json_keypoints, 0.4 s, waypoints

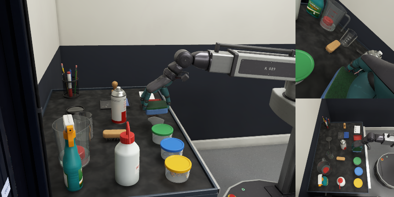R 705 -38 90, 0 0 -100, 100 0 0, 82, tips 17 -1 122, 21 96 121, 4 95 123, -13 95 119, -28 93 103. Camera 935 990 565, -17 -91 -38, -98 18 3
{"arm": {"points": [705.4, -38.8, 210.2, 653.9, -38.3, 90.4, 755.8, -38.3, 90.0], "thumb": [16.7, -1.3, 122.0], "index": [21.3, 96.0, 121.2], "middle": [4.2, 95.3, 123.3], "ring": [-12.6, 95.4, 119.2], "little": [-27.9, 93.3, 102.6]}}

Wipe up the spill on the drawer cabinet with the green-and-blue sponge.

{"arm": {"points": [705.0, -39.6, 160.4, 661.0, -39.1, 40.6, 748.1, -39.2, 40.2], "thumb": [16.7, 2.0, 122.2], "index": [21.3, 93.2, 121.8], "middle": [4.2, 93.6, 123.4], "ring": [-12.6, 95.2, 119.5], "little": [-27.9, 93.6, 102.9]}}
